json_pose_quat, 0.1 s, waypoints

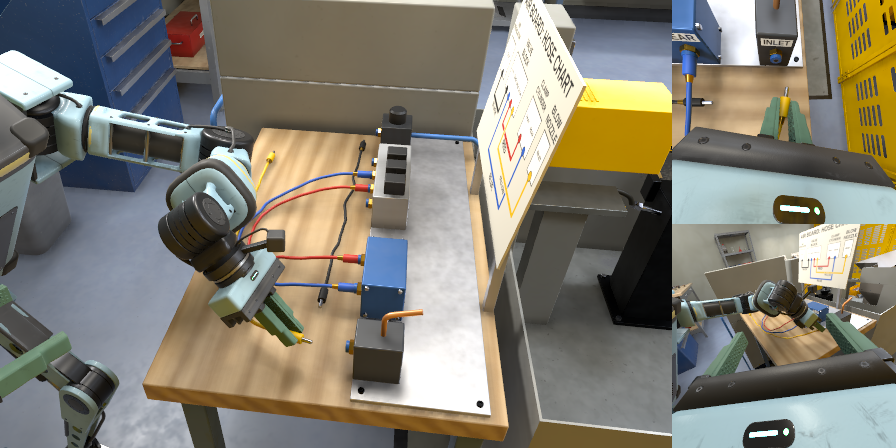R 471 -105 258, 22 97 -7, 97 -22 6, 110. L 650 129 75, 64 4 -77, 7 -100 0, 13. Base. Camera 920 -319 700, -32 71 -63, 91 41 1
{"right": {"position": [0.471, -0.105, 0.258], "rotation": [0.407, -0.557, -0.474, -0.547], "gripper": 0.110}, "left": {"position": [0.650, 0.129, 0.075], "rotation": [0.010, -0.940, -0.033, -0.339], "gripper": 0.013}, "base": [0.000, 0.000, 0.000]}

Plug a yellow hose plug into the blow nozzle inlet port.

{"right": {"position": [0.471, -0.106, 0.259]}, "left": {"position": [0.667, 0.136, 0.064], "rotation": [0.037, -0.935, -0.107, -0.337], "gripper": 0.000}, "base": [0.000, 0.000, -0.001]}
